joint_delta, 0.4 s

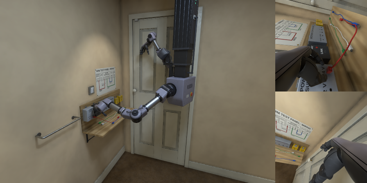R joints 139 -17 14 4 -115 19, 514 -74 1561, 0 0 -100, 100 0 0, 96, tips 15 -12 123, 26 105 124, 5 106 125, -16 106 122, -40 102 103. L joints 21 56 81 84 -49 -83, 612 596 973, 66 29 -70, -56 81 -19, 16, tips 14 -24 124, 22 -68 125, 5 -43 68, -12 -42 60, -27 -39 55. Torso joints 565. Base. Camera -590 1329 1532, 64 -73 -24, -76 -65 0

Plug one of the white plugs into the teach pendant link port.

R502500497500502500500 L433460650137522895499t501500500i501500500m500499506r500502506l500501504 B500500500
